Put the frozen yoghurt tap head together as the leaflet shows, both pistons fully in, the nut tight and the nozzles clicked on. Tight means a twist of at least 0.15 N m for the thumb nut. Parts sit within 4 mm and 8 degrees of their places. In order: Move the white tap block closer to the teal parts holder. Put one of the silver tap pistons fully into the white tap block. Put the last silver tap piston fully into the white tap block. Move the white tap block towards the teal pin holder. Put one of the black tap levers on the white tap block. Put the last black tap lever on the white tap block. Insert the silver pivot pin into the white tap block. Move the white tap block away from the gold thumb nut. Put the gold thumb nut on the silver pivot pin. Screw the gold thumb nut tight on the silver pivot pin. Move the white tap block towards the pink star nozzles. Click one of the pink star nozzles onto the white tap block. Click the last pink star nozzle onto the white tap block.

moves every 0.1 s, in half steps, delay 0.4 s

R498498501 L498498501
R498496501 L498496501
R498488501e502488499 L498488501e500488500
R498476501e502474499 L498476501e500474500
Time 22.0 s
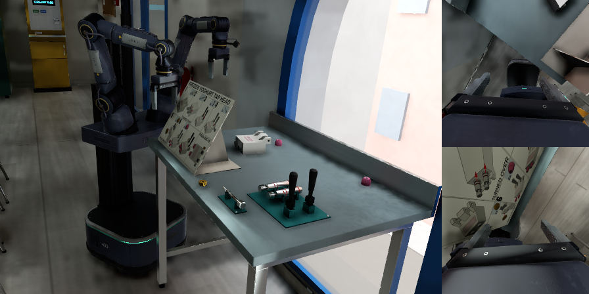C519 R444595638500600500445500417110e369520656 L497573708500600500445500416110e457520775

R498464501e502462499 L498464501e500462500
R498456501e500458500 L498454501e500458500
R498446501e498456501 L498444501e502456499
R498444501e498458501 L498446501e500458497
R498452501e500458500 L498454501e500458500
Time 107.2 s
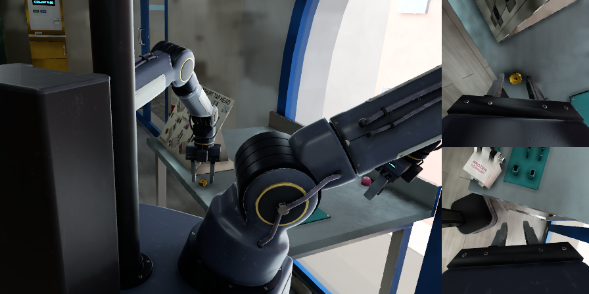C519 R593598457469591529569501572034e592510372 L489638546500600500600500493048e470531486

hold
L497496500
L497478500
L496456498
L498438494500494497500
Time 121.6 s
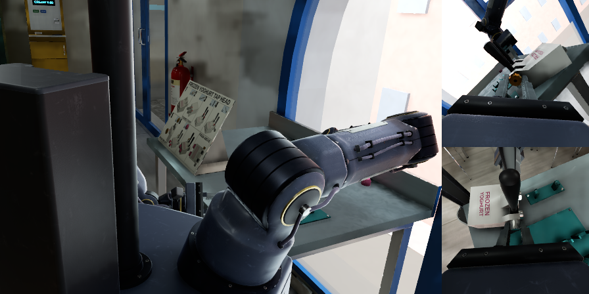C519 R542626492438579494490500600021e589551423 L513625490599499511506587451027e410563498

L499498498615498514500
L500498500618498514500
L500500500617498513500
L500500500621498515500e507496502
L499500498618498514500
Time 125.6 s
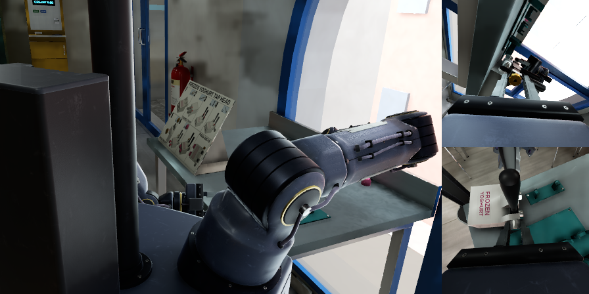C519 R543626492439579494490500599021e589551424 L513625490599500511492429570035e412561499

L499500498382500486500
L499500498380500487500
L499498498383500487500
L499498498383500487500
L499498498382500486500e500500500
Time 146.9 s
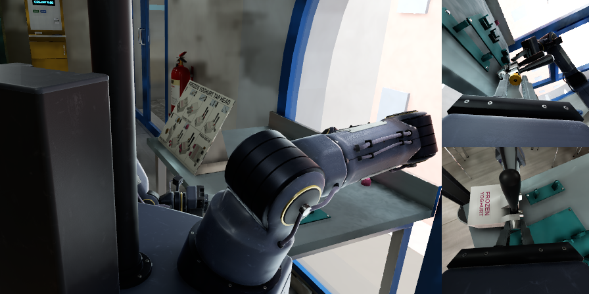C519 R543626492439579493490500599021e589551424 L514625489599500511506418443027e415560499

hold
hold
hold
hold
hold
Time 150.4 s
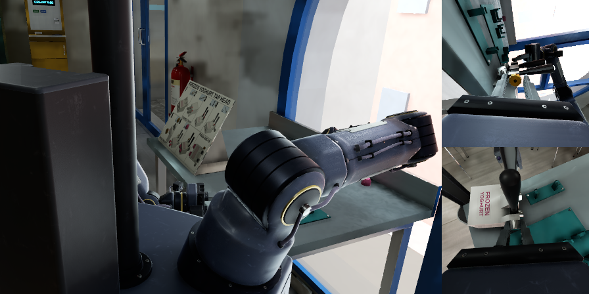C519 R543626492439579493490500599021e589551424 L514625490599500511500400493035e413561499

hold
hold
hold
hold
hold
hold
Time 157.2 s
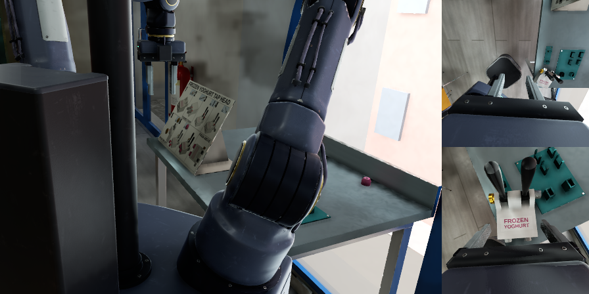C519 R529619471494584554599500510110e547493428 L463551494500600500593500536046e414473436

R501512504
R501524510
R500526513
R500522513
R501520510
R501520510
R499518511
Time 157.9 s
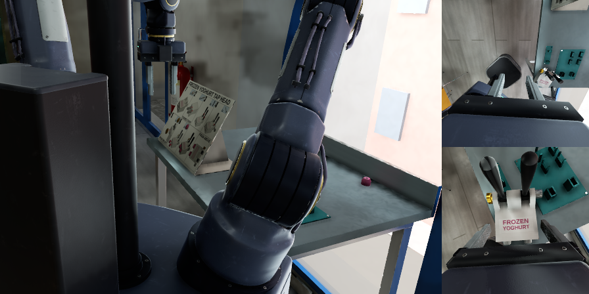C519 R529623473494584554600500510110e547497432 L463551494500600500593500536046e414473436

R499518511
R499518511
R498518513
R499518514
R499520514
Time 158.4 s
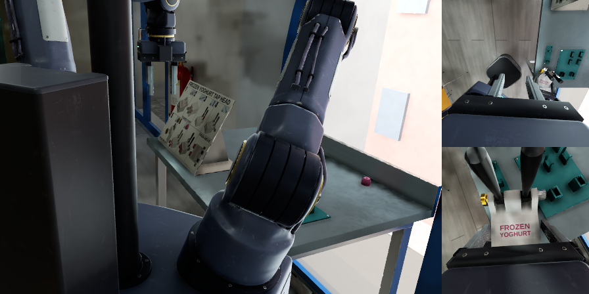C519 R529628476494584554599500510110e548503437 L463551494500600500593500536046e414473436

R498520513
R497516508500500500460
R497508503500500500460
R500502500500500500460
R500498500500500500460
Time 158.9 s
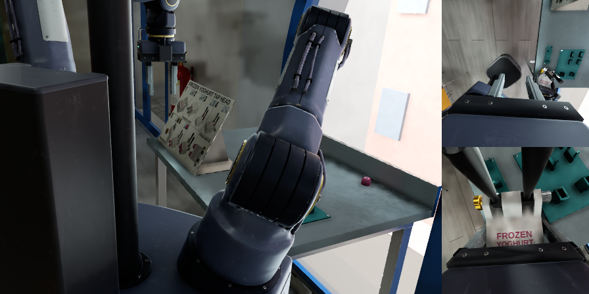C519 R529634480494584554599500510110e547508441 L463551494500600500593500536046e414473436

R502496499500500500490
R502480499500500500490
R503462500500500500490
R507446505503496500500
R515438503503488500500
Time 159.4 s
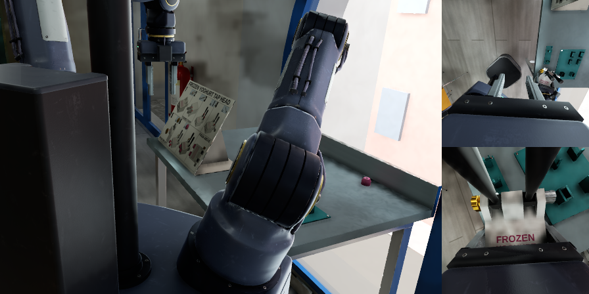C519 R529635481494584554599500510104e547510442 L463551494500600500593500536046e414473436

R535444507503474500500
R551454514503462500500
R563468515501458502500
R567472516503456500500
R570474516503454500500e630570406
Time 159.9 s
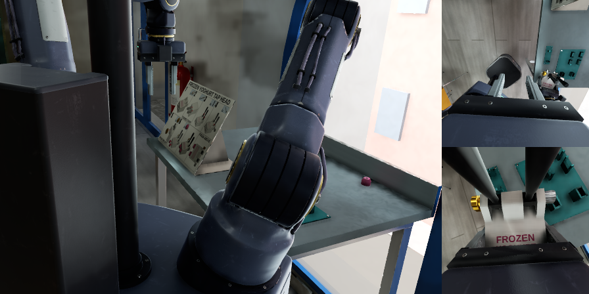C519 R534624483487584552597501524104e553500432 L463551494500600500593500536046e414473436

R573474517503452500500e613586413
R568472515503452500500
R566472512503456500500
R552474511504464502500
R535480507504476502500
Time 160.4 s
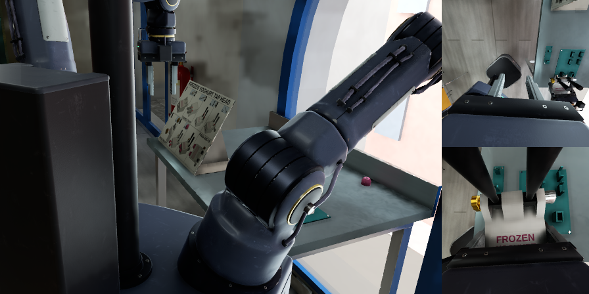C519 R552618487465585541578501563104e587514409 L464551494500600500593500536046e414473436

R520486504501486502500 L496500498
hold
R499492498500500500500
hold
hold
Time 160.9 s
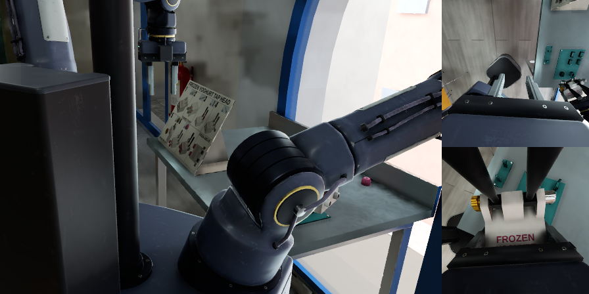C519 R563615489456584532559501581104e595526402 L464551494500600500593500536046e414473436

R497492497501500502500
hold
hold
hold
B501503497
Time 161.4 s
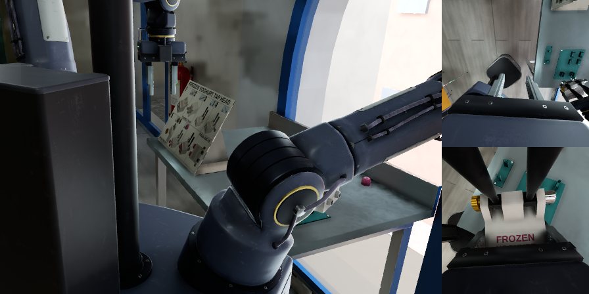C519 R563615489456584532559501581104e595526402 L463551494500600500593500536046e414473436

B503510491
B506518483
B509525475
B512533468
B514540462
B517547454
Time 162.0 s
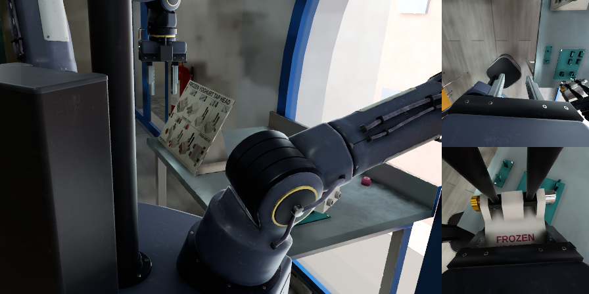C519 R563615489456584533561501580104e593526402 L464551496500600500594500534046e412473440

R497492500 B519552449
B521556445
B524561439
B525563438
B525565437
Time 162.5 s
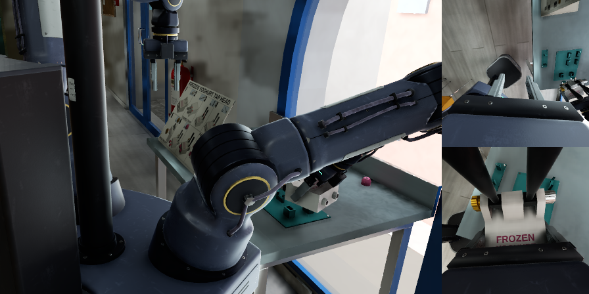C519 R561614491462584539572500569104e578526400 L464551513500600500598500519046e406473465

B525565435
B526567433
B525565436
B525565436
B524560440
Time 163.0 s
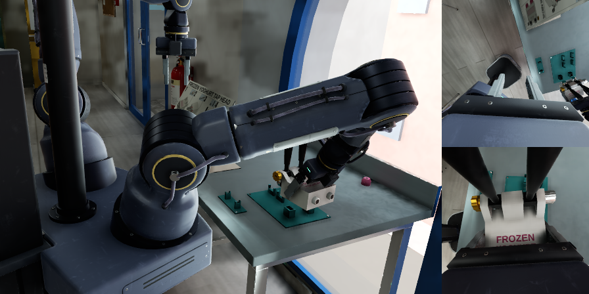C519 R560615493472584547587501550104e555526401 L471551538500600500600500495046e403473505

B522557443
B519551450
B517547455
B515541460
B512534466
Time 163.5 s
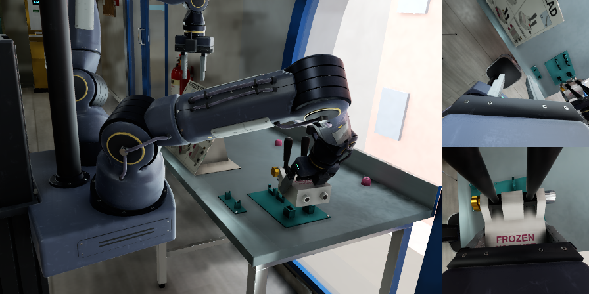C519 R559615497484584552596501529104e533526407 L483551561500600499596500472046e409473543

B509527473
B506519482
B504511490
B504505499
B510507513
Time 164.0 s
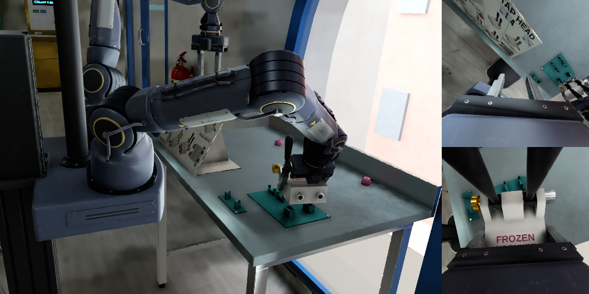C519 R559615498491584554599501515104e521526414 L493551572500600499591500459046e417473566

B522514530
L501502510500500500500 B534523545
B542529556
B546532562
B544531560
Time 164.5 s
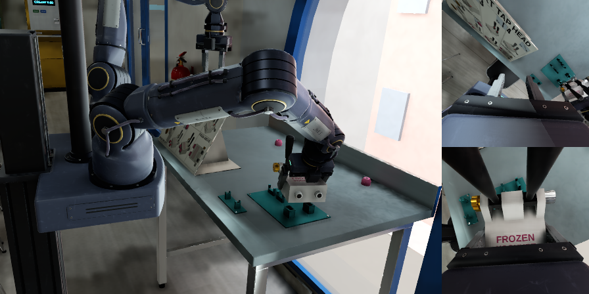C519 R561614507490584554599500517104e526527423 L493551580500600500592500461046e418473573

B540528555
B531522542
B520514528
L498498494
hold
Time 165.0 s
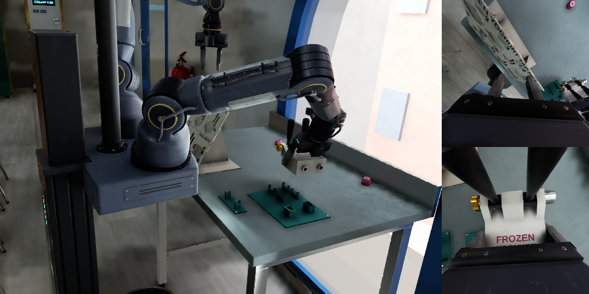C519 R570615559480584550593501536104e552526472 L489551617500600500598500480046e415473595

R501492492503500500500
hold
hold
hold
R497492497
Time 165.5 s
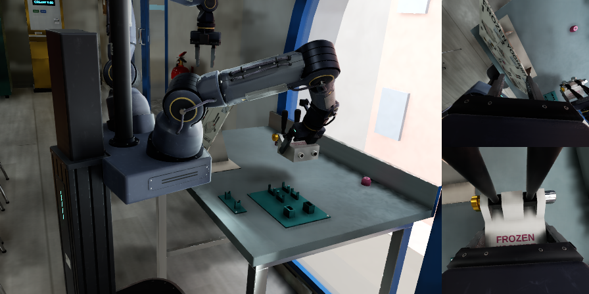C519 R569614575477584549591500542104e557526483 L485551627500600500599500486046e414473600

hold
hold
hold
R504506510
R508522522
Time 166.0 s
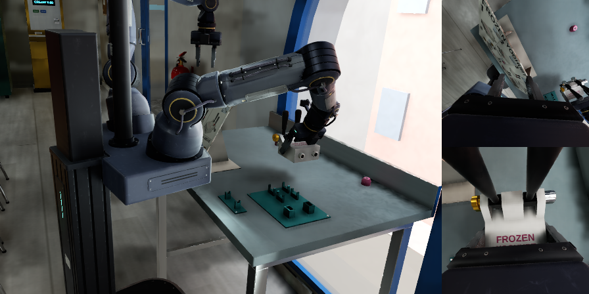C519 R570615575477584549591500542104e557527483 L485551627500600500599500486046e414473600

R512538532500498500500
R511544538502496499500
R509540529
R506536519
R502532506
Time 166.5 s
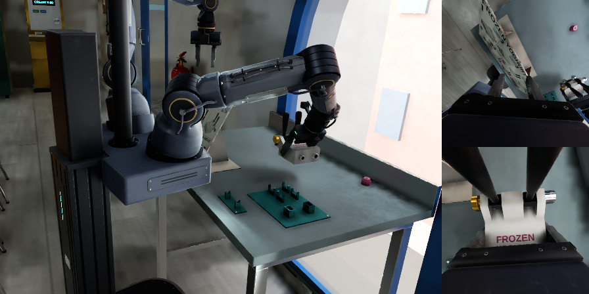C519 R572621579476584549590501543104e559532488 L485551627500600500599500486046e414473600

R498528501
R499520498
R499514498
R500502497
R499496498
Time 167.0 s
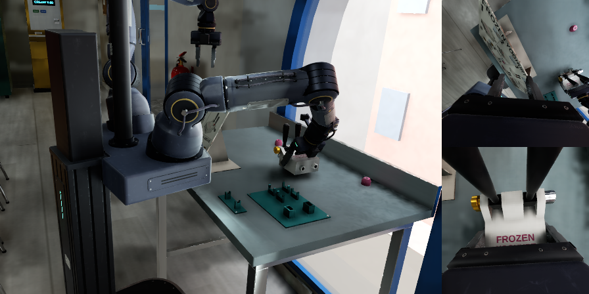C519 R573631584476584549590500544104e561541494 L485551627500600500599500486046e414473600

hold
hold
R497494497
R497500497500500500514
hold
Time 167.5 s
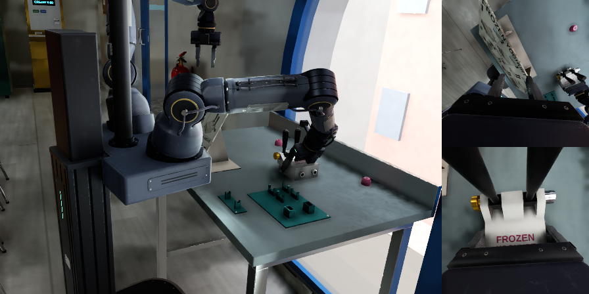C519 R574635584476584549590500544104e562544494 L485551627500600500599500486046e414473600

hold
hold
hold
R499500498
R499498498
R503484492
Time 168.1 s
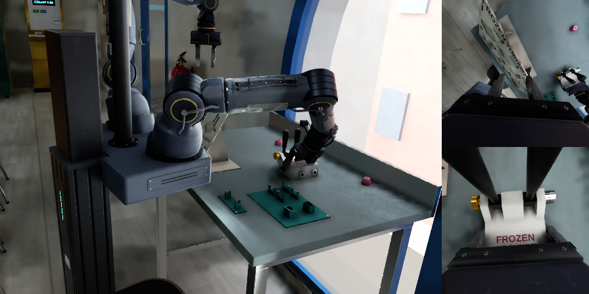C519 R574635584476584549590500544110e562544494 L485551627500600500599500486046e414473600

R507468483
R509460477
R510456475
R509450477
R507444481
R507434481
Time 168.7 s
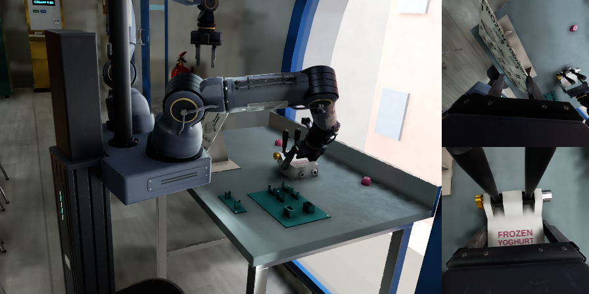C519 R575630581476584549590500544110e561540491 L485551627500600500599500486046e414473600

R510424484502498499460
R511420501505490490460
R512422524506480479460
R515424554511468467500
R514430578513460457460
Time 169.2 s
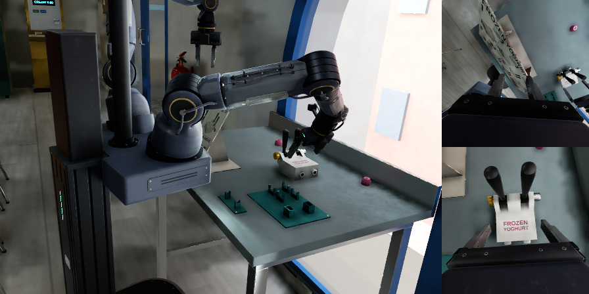C519 R578614576476584549590499544110e558530485 L485551627500600500599500486046e414473600

R509438593512454450460e499490554
R500444601513450444500
R491462597510448441500
R489478594507446438500
R486488594506444437500
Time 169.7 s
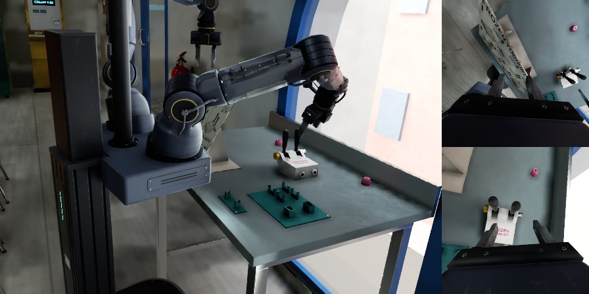C519 R582594594490585552562464570070e556523493 L485551627500600500599500486046e414473600

R484494595503446436500
R482502592499446435500
R478510588495448436500
R470526581492450436500
R464544571490454437500e470508581
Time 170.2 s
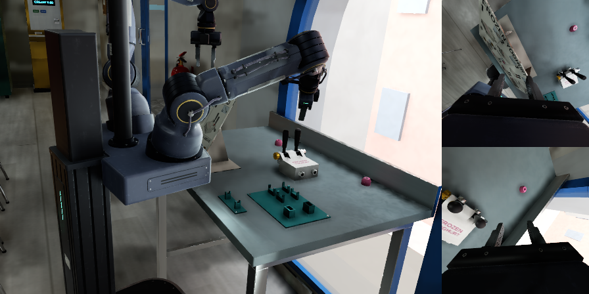C519 R580590617509583556500444583051e554521511 L485551627500600500599500486046e414473600

R460564561489458444500
R461580550488464452500
R466586540489470457500
R468588536490474461500
R475584529491480471500e474552559
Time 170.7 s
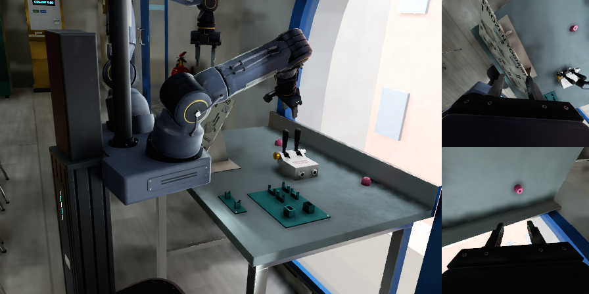C519 R571601640530576558434473570051e547523533 L485551627500600500599500486046e414473600

R484576522494486481500
R495554510498494491500
R500534503499498496500
R503516500
R502508499
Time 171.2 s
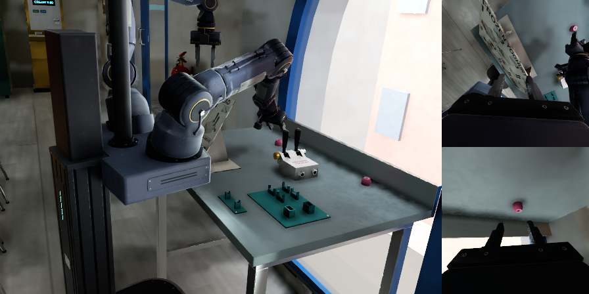C519 R565621648538572558418498556051e539534550 L485551628500600500599500486046e414473600

hold
R500500497
hold
hold
hold
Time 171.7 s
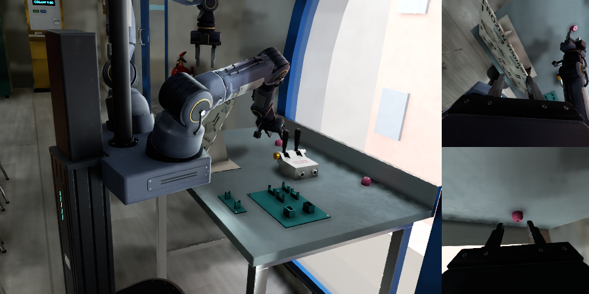C519 R565627649539571558417500556051e539538552 L485551628500600500599500486046e414473600

hold
hold
R499498496
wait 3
R503508513
R508518528
R511524531
R514522525
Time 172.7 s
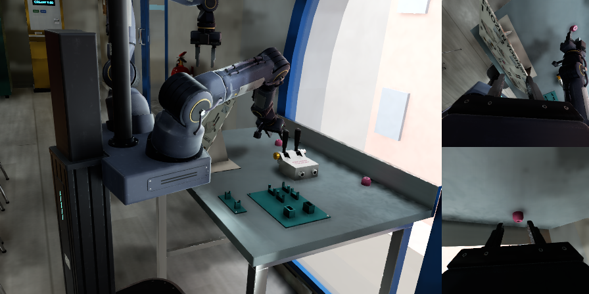C519 R565627649539571558417500556051e539538552 L485551627500600500599500486046e414473600

R513522521
R511522519
R509520516
R508512512502500499460
R504504505503500500460
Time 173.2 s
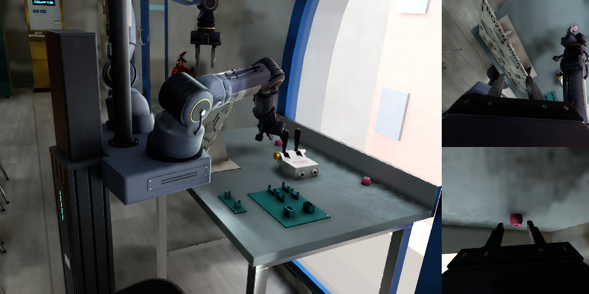C519 R569633657539571558417500556051e536548557 L485551628500600500599500486046e414473600

R502500499501502502460
R500498497500502500460
R499498498500500500467
hold
R499494496
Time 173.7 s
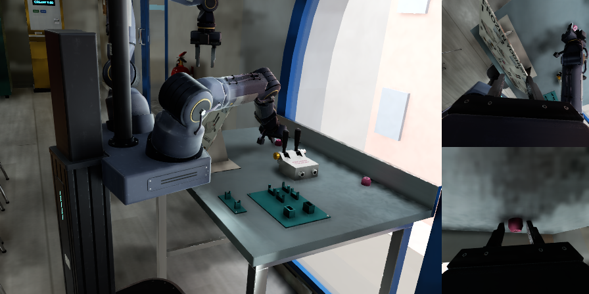C519 R570636659539571558417499556031e534554559 L485551628500600500599500486046e414473600

R497476497
R499452498 L502498496
R500428494501502502500 L519502491497494500500
R503414485504504507500e524440469 L541504483493488498500
R513412463509512519500e541438449 L568504475487482498500
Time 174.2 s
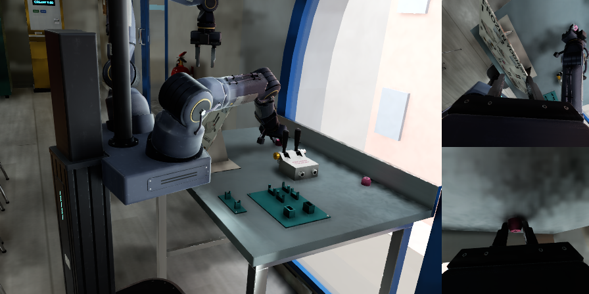C519 R570634659539571558417499556031e534553559 L485551628500600500599500486046e414473600

R520412443512520532500 L590502470485478497500
R526410432514524538500 L606504464482474497500
R526414430515526542500 L609504458482474494500
R526422422516530547500 L608506460482474494500
R523436414515532551500 L603510464482474494500
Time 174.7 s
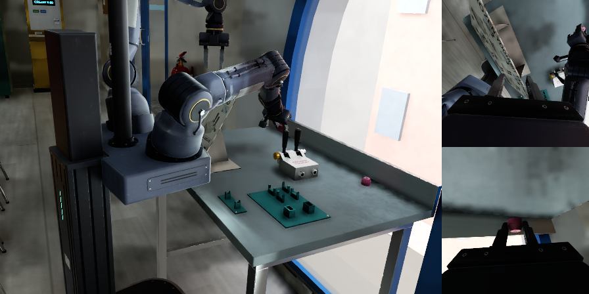C519 R573611651534573559425482564031e542536548 L502552623502599490600499501046e427474601

R521450405513534555500 L603518466483474496500
R517460398513536558500e535494388 L606528467483474496500
R515470389511540562500e531504383 L600540469483476496500
R514482385510540563500 L590550473486480496500
R511494387507540563500 L575564477488482495500
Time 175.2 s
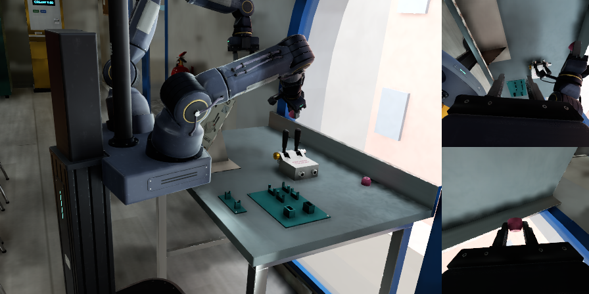C519 R580593629518576562463447576031e553524522 L531556613509596475597498526046e451481601

R508504390502542564500 L567580479490486495500
R506512394501540562500 L552590484495490497500
R505520390498540562500 L545598488496492498500
R502534392496536559500 L535602488
R497546402495534555500 L525606492
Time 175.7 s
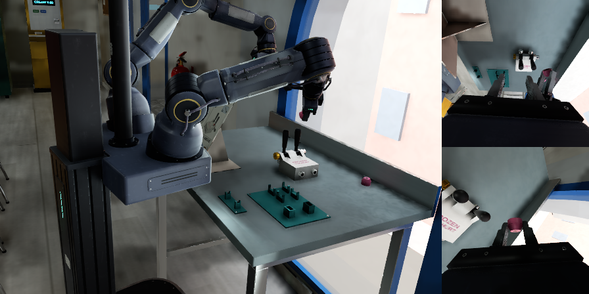C519 R583591599498577564527439574031e557525493 L553574606515593466591500541046e470494603

R497562410495530549500 L519608494
R498576418493528543500 L516610494
R496582425491524539500 L516606497
R493586427490522538500 L514604498
R491580434491518532500 L512584495
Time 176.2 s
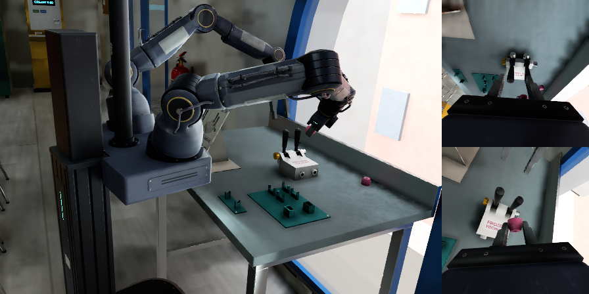C519 R583603573480574565573467560031e556532472 L562602603516592465590501543046e483510604

R489578441492518528500 L505568493
R485566468496512520500 L503552492
R483556493496506511500 L503546492
R486542512497504505500 L503534492
R487528519 L503522492
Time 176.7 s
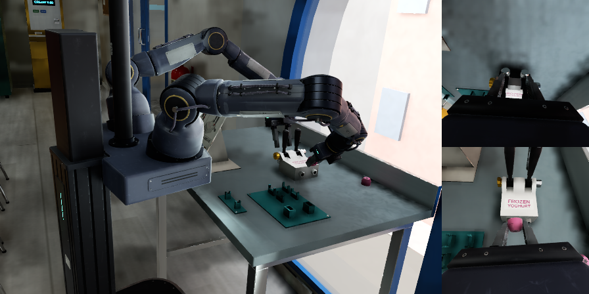C519 R582625555470571564589496545031e556545464 L565626602517592465590500544046e491527606

R493512514 L502508496
R495502507
L497498500
R497498500
hold
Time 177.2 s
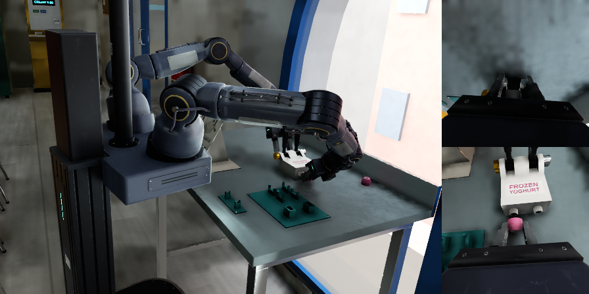C519 R579634558469570564590501543031e557552466 L567633600517592465590500544046e494534605

R497498500
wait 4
R497498503 L496498501
hold
hold
hold
R494496500499496498500
R493496501499492498500
